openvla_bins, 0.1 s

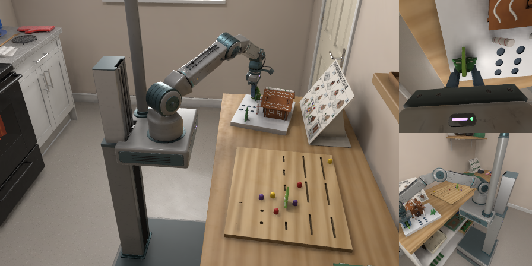R 301 -221 2017, 1 84 54, -35 52 -78, 26. Base. Camera 984, -1 -84 -55

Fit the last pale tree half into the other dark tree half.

128 125 126 128 128 128 61 128 128 128
